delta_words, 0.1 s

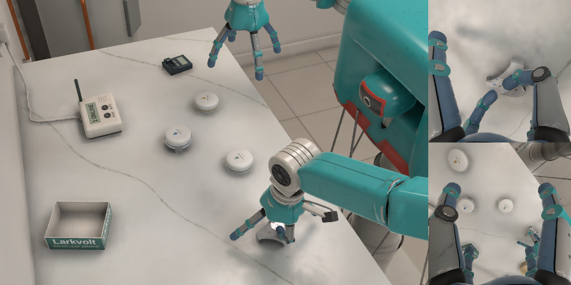R 61 558 832, 0 100 0, 34 0 -94, 126, tips 0 -73 123, 72 0 123, 0 72 123, -72 0 123. L 120 789 575, -6 99 15, 34 16 -93, 15, tips 0 14 108, 86 0 116, 0 -14 109, -90 0 114. Camera 811, 0 70 72, 100 0 0

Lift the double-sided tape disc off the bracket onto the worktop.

R left 1 L down 12 tipaway 3 close 1t500500502m500502500r500500500
